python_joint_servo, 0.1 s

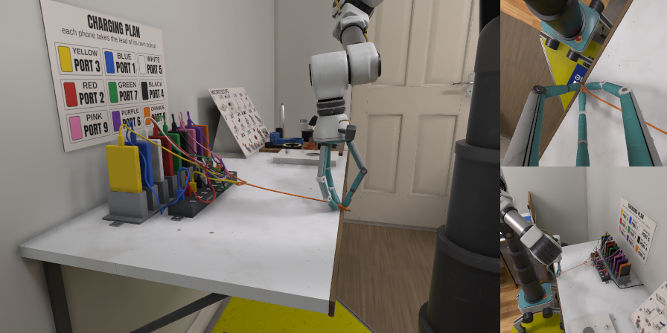R joints 58 51 -123 128 39 -64 96, 239 -168 16, -12 0 -99, 99 -2 -12, 14, tips 0 -13 199, 12 7 200, -13 4 201. Torso joints 514. Base. Camera 214 562 286, 30 -92 -25, -95 -30 -2
arm.servo_j([1.005, 0.889, -2.151, 2.240, 0.686, -1.116, 1.680])
arm.gripper.move(0.014)
arm.move_thumb(0.000, -0.013, 0.199)
arm.move_index(0.012, 0.007, 0.200)
arm.move_middle(-0.013, 0.004, 0.201)
torso.move(0.514)
base.move(0.000, 0.000, 0.000)

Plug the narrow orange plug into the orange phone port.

arm.servo_j([1.002, 0.887, -2.151, 2.232, 0.682, -1.112, 1.680])
arm.gripper.move(0.015)
arm.move_thumb(0.000, -0.013, 0.201)
arm.move_index(0.013, 0.008, 0.200)
arm.move_middle(-0.013, 0.007, 0.200)
